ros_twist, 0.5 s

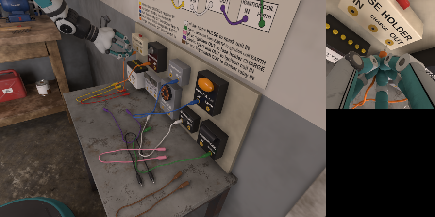R 723 -15 223, 79 -32 -53, -43 -90 -10, 6, tips 0 -11 146, 8 -3 144, 8 9 146, -4 10 145, -10 -5 146. Base. Camera 216 -711 553, 59 55 -59, 71 -70 5

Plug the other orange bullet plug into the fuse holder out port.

twist: {linear: {x: 0.008, y: -0.003, z: 0.005}, angular: {x: 0.03, y: 0.11, z: -0.05}}
gripper: {position: 0.000}
thumb: {thumb_x: 0.000, thumb_y: 0.000, thumb_z: 0.000}
index: {index_x: 0.000, index_y: 0.000, index_z: 0.000}
middle: {middle_x: 0.000, middle_y: 0.000, middle_z: 0.000}
ring: {ring_x: 0.000, ring_y: 0.000, ring_z: 0.000}
little: {little_x: 0.000, little_y: 0.000, little_z: 0.000}
cmd_vel: {linear: {x: 0.000, y: 0.000}, angular: {z: 0.000}}
